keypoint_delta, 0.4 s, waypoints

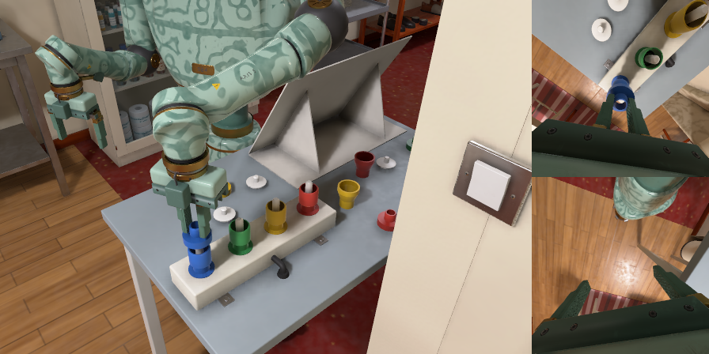R -453 591 960, 0 100 0, 94 0 -35, 110. L -121 527 570, 1 100 0, 93 0 -38, 23. Base. Camera 675, 0 60 80, 100 1 0

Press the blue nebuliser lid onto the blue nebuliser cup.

L500521501489500503510499494 B500500500
